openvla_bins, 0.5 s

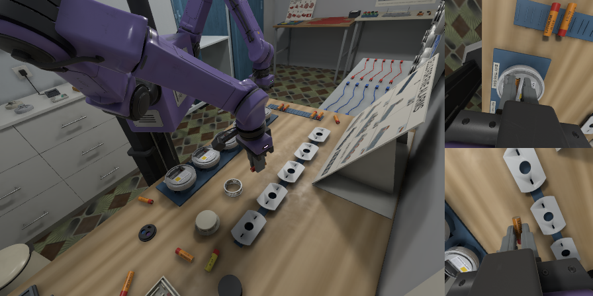R 99 47 562, 23 69 68, 51 52 -69, 13. L 172 -199 876, 13 77 62, 76 33 -57, 14. Base. Camera 485, -13 -77 -62

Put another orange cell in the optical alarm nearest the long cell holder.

128 128 128 128 128 128 19 177 116 153 128 128 128 46 128 128 128
